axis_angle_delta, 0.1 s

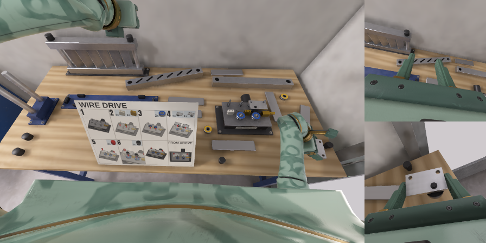R 330 -542 79, -17 -79 -58, -98 20 1, 81. L 564 180 430, 82 0 -57, 0 -100 0, 46. Base. Camera 102 2 660, 50 2 -87, 3 -100 0

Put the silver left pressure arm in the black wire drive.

right position: 1.8 2.5 1.7; rotation: -0.06 0.01 1.00 9.1; gripper: 7.1
left position: 0.0 0.0 0.0
base: 0.0 0.0 0.0
